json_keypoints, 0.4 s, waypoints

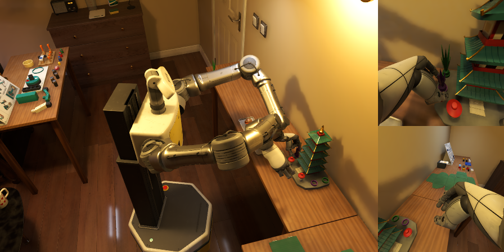R 637 -133 973, 46 18 -87, 36 -93 -1, 22, tips 15 31 134, 25 70 135, 6 69 135, -11 43 72. L 717 102 823, 39 -31 -87, -62 -79 0, 19, tips 15 -26 134, 17 -76 135, 7 -48 74, -11 -43 67. Base. Camera 424 -972 1995, -17 71 -68, 98 16 -8
{"right": {"points": [581.7, -155.0, 1076.8, 629.8, -113.2, 972.9, 645.0, -152.5, 972.6], "thumb": [15.4, 31.4, 133.7], "index": [25.3, 70.0, 135.1], "middle": [6.4, 69.5, 134.8], "ring": [-10.6, 43.1, 71.5]}, "left": {"points": [670.0, 139.1, 926.6, 705.3, 86.8, 822.6, 729.5, 117.8, 822.6], "thumb": [14.6, -26.4, 134.0], "index": [16.7, -75.9, 135.2], "middle": [7.1, -48.1, 73.9], "ring": [-10.6, -43.2, 67.2]}, "base": [0.0, 0.0, 0.000]}

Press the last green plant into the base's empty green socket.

{"right": {"points": [581.6, -154.6, 1076.8, 629.7, -113.0, 972.9, 644.8, -152.3, 972.7], "thumb": [15.7, 30.9, 133.7], "index": [25.3, 69.9, 135.0], "middle": [6.4, 69.4, 134.6], "ring": [-10.7, 43.1, 71.6]}, "left": {"points": [602.9, 227.5, 1020.5, 630.7, 181.2, 911.7, 654.2, 211.3, 911.6], "thumb": [14.8, -25.9, 133.6], "index": [16.5, -75.1, 135.2], "middle": [6.2, -47.5, 80.6], "ring": [-10.6, -43.1, 71.1]}}
